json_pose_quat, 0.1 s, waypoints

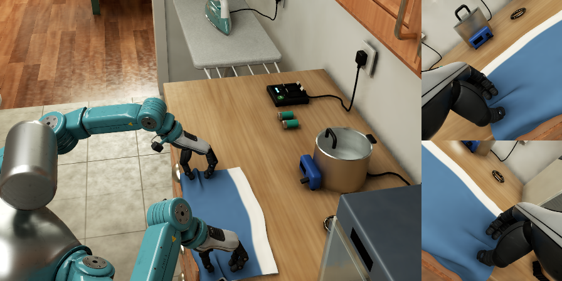R 372 -463 932, 3 -2 -100, 71 -70 3, 34, tips 15 23 124, 21 71 125, 4 72 125. L 599 -238 931, -7 -13 -99, -71 70 -4, 26, tips 16 -28 123, 21 -68 125, 4 -70 125. Camera -229 -841 1806, 66 45 -59, 56 -83 0
{"right": {"position": [0.372, -0.463, 0.932], "rotation": [0.013, 0.923, 0.384, 0.008], "gripper": 0.034, "thumb": [0.015, 0.023, 0.124], "index": [0.021, 0.071, 0.125], "middle": [0.004, 0.072, 0.125]}, "left": {"position": [0.599, -0.238, 0.931], "rotation": [0.056, 0.383, -0.921, 0.045], "gripper": 0.026, "thumb": [0.016, -0.028, 0.123], "index": [0.021, -0.068, 0.125], "middle": [0.004, -0.070, 0.125]}}

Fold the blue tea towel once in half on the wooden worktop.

{"right": {"position": [0.373, -0.464, 0.928], "rotation": [0.020, 0.924, 0.381, 0.009], "gripper": 0.013, "thumb": [0.016, 0.036, 0.122], "index": [0.021, 0.062, 0.124], "middle": [0.004, 0.066, 0.125]}, "left": {"position": [0.598, -0.239, 0.928], "rotation": [0.052, 0.383, -0.921, 0.050], "index": [0.021, -0.067, 0.125], "middle": [0.004, -0.070, 0.126]}}
